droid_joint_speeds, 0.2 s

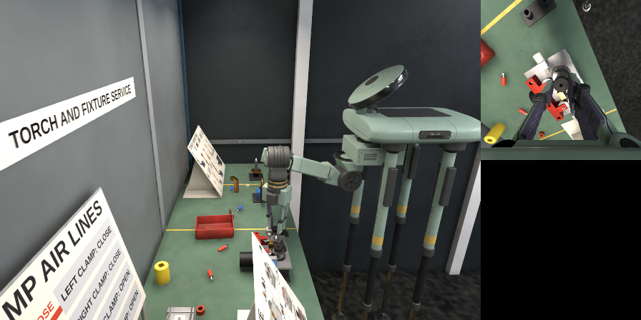R joints -8 108 -73 76 -75 110 -150, 594 415 144, 0 0 -100, -86 51 0, 25. Torso joints 616. Base. Camera 712 1342 730, 0 -94 -35, -100 0 -1

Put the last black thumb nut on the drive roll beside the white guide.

[0.01, -0.06, -0.04, 0.07, -0.03, -0.04, 0.00, 0.88, 0.000, 0.000, 0.000, 0.00]
